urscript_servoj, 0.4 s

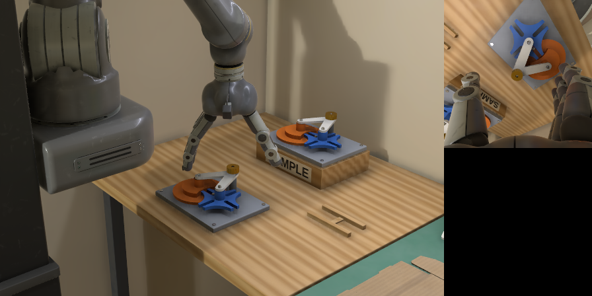R joints -59 45 -52 133 60 41 166, 443 77 93, 4 0 -100, -71 71 -3, 152, tips 0 -93 176, 30 90 178, 0 90 178, -30 91 178. Torso joints 831. Base. Camera -360 -906 674, 57 72 -41, 78 -62 -1
servoj([-1.0291, 0.7798, -0.9102, 2.3203, 1.0419, 0.7188, 2.8944])
rq_move(0)
set_thumb([0.000, -0.093, 0.176])
set_index([0.030, 0.090, 0.178])
set_middle([0.000, 0.090, 0.178])
set_ring([-0.030, 0.091, 0.178])
set_torso([0.831])
set_base([0.000, 0.000, 0.0000])

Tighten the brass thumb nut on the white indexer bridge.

servoj([-1.0089, 0.7976, -0.9158, 2.2861, 0.9668, 0.7767, 2.7050])
rq_move(41)
set_thumb([0.000, -0.076, 0.176])
set_index([0.030, 0.070, 0.178])
set_middle([0.000, 0.071, 0.179])
set_ring([-0.030, 0.072, 0.178])
set_base([0.000, 0.000, -0.0003])
